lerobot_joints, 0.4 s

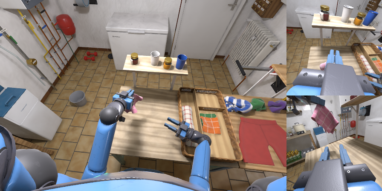R joints 21 -9 86 90 -85 -103, 438 -114 188, 44 90 -3, 90 -44 1, 34. L joints -12 -12 137 3 -61 -3, 513 116 364, 88 -23 -42, -25 -97 0, 6. Torso joints 802. Base. Head 6 54. Camera 103 7 918, 58 6 -81, 10 -99 0
{"right_j1.pos": 20.8, "right_j2.pos": -9.4, "right_j3.pos": 86.4, "right_j4.pos": 89.6, "right_j5.pos": -84.6, "right_j6.pos": -103.2, "right_grip.pos": 36, "left_j1.pos": -11.6, "left_j2.pos": -11.7, "left_j3.pos": 137.4, "left_j4.pos": 3.1, "left_j5.pos": -60.7, "left_j6.pos": -3.0, "left_grip.pos": 6, "t1.pos": 801.6, "forward.pos": 0.0, "left.pos": 0.0, "turn_left.pos": 0.0, "pan.pos": 5.7, "tilt.pos": 54.2}

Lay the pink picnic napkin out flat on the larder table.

{"right_j1.pos": 10.6, "right_j2.pos": -7.8, "right_j3.pos": 73.5, "right_j4.pos": 106.5, "right_j5.pos": -79.9, "right_j6.pos": -117.2, "right_grip.pos": 36, "left_j1.pos": -11.3, "left_j2.pos": -8.9, "left_j3.pos": 139.4, "left_j4.pos": 3.2, "left_j5.pos": -65.5, "left_j6.pos": -2.9, "left_grip.pos": 6, "t1.pos": 801.6, "forward.pos": 0.0, "left.pos": 0.1, "turn_left.pos": 0.0, "pan.pos": 5.7, "tilt.pos": 54.2}
